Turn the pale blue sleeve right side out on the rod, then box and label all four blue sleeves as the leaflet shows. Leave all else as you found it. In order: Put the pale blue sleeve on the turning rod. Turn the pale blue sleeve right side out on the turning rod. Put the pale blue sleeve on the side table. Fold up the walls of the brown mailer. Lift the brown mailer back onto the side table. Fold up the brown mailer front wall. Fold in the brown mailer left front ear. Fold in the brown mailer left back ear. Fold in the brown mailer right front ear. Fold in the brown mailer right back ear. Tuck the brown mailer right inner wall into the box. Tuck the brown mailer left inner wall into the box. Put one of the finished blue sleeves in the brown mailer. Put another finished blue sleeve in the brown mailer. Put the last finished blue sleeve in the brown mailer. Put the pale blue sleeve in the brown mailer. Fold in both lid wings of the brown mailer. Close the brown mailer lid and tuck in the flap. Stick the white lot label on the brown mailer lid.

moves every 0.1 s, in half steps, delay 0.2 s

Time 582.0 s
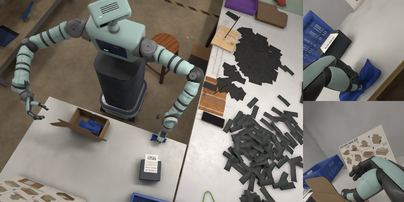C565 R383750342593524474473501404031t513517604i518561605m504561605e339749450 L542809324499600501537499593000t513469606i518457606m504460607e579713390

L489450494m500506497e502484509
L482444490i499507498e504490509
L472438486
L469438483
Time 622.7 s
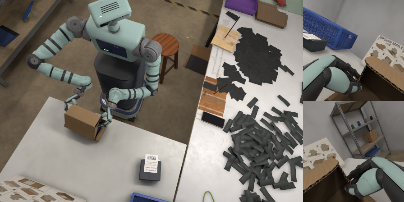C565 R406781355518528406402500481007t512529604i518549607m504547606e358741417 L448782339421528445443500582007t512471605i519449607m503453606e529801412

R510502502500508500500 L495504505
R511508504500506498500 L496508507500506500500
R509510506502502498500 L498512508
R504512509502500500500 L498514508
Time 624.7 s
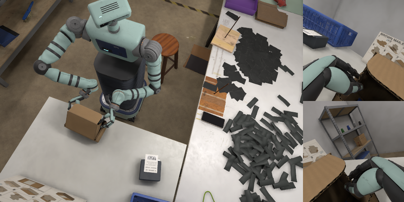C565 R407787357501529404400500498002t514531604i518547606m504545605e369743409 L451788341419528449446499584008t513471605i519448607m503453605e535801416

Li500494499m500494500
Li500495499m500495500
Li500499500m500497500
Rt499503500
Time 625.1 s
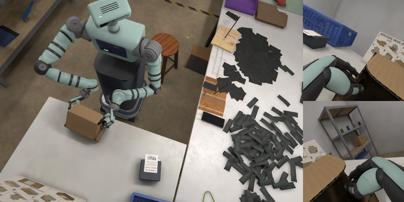C565 R407787357502529404400500498002t514531604i518547606m504545605e369743409 L451788341419528449446500584017t513475605i519443606m503447605e535801416

Lt500503500i500499500m500496500
Li499499499m500495500
Li499500499m500498500
Lt500501499i499502499m500501500
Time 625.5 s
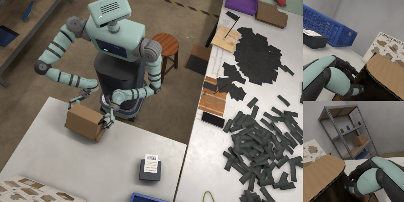C565 R407787357502529404400500498002t514531605i518547606m504545605e369743409 L451788341419528449446500584022t513477605i519442606m503443605e535801416

L503496503
L519492514i499503499
L533486525t500501500i499502499m500499500
L538478524501504494500e538492504
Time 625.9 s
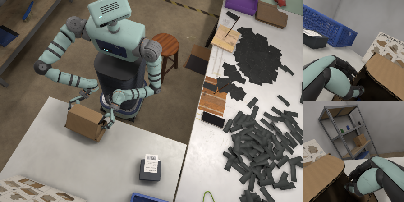C565 R407788357502529404400500498002t514531605i518546606m504545605e369743409 L453788342419528449446500584022t513477604i518443605m503444605e537801417

L536472514503510486500t500503500i500497500m500497500
Rt499502499i500497499 L531468500505516477500i501496501
L524464491505522468500t500503500i501496501m500497500
L521460488506526464500t500504500i501496500m500497500e543450423
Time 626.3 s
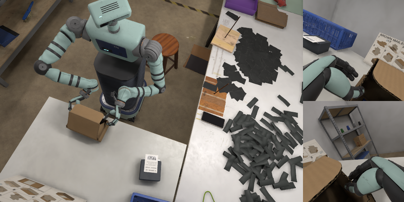C565 R407787357502529404400500498001t514531605i518545605m504545605e369743409 L461783345419538455452503588026t512480604i517442605m503441605e545798414

L521458488506528464500t500503500e542440419
L519460488506526464500t500504500i500496500m500496500e533436423
L513460488508526463500i500498500m500498500
L502460490508526463500t500505500i500495500m500495500
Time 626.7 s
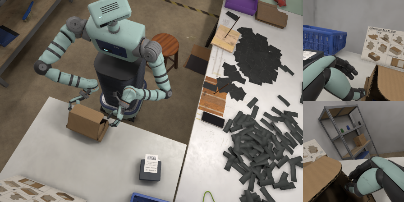C565 R407788357502529404400500498001t514531604i518545605m504545605e369743409 L466776342425560472472510596033t512483604i518438605m503438605e554786398

L490462492506526462500t500502500i500498500m500498500
L477464495506528462500t500506500i500494500m500494500
L468466495508526463500t500502500i500498500m500498500
L464466496508526463500t500507500i500494500m500494500
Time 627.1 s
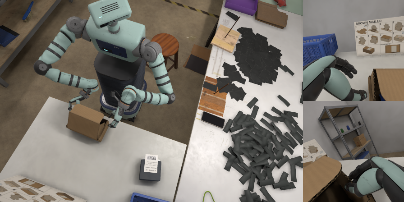C565 R407788357502529404400500498001t514531604i518545605m504545605e369743409 L465769341442581489495510599042t512488604i518433605m503433605e552772382

L458470497507526465500t501502500i500498500m500498500
L451474500506526464500t501507500i500494500m501494500
L446480503506526464500t500502500i500498500m501498500
L435490509506526464500t500506500i500495500m500495500
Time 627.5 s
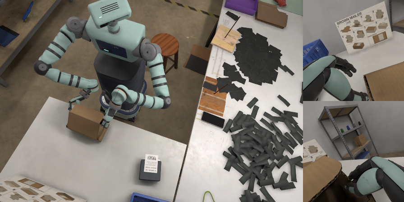C565 R407788357502529404400500498002t514531604i518545605m504545605e369743409 L458764340462593501514504599050t513492604i518429605m503429605e544761372

L425500517506526464500t500502500i500498500m500498500
L418508521506526462500t500504500i500497500m500496500
L419514524505524466500t500502500m500498500
L451508518504516480500
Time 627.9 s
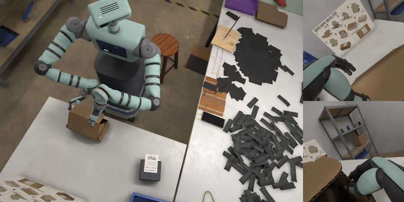C565 R407788357502529404400500498002t513531604i518545605m504544605e369743409 L441764342495599512535491593060t513497604i518424605m504424605e520747363

Rt498504499 L486500509
hold
hold
L506512501500496502500t500499500i500501500
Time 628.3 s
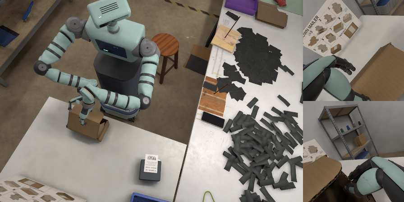C565 R407788357502529404400500498001t513531604i518545605m504544605e369743409 L435765345505599514540485590063t513498604i518423605m504423605e512744363

L508526500500492500500t500497500i500502500m500502500e505528507
L508530500500492502500t500496500i499503500
L506524501495494503500t500498500
L503516503489496504500t500498500i500502500
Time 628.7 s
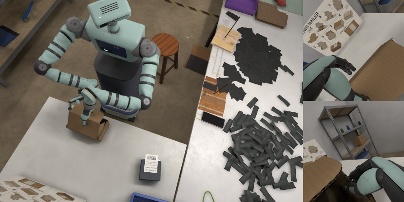C565 R407788357502529404400500498001t513531604i518545605m504545605e369743409 L436770344504599514536486592059t513496604i518425605m504424605e513748364

L501510504482498506500t500493500i500505500m500503500
L502508502478500508500t500487500i500508500m500505500
L502506502478500508500i500507500
L502506502478500508500t500496500i500502500m500501500
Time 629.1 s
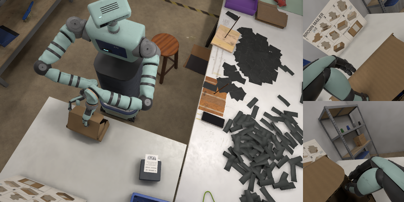C565 R407788357502529404400500498001t513531604i518545605m504545605e369743409 L437773344499600502535499594050t513491605i518429605m504427605e516753365

L500506502478500508500t500496499i500506499m500504499
L500508500480500508500t500496499
L500506500480500508500t501495500i500506500m500504500
Lt501495500m500503500
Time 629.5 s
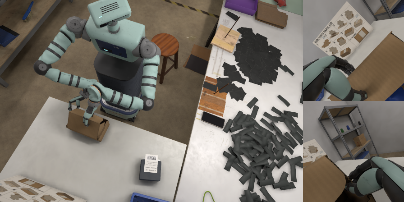C565 R407788357502529404400500498001t513531604i518545605m504545605e369743409 L436775343493599486535516592042t512487604i518433605m504431605e518757366

L502502502496500501500t501494500i500505500
Li500505500m500503500
hold
Lt500495499
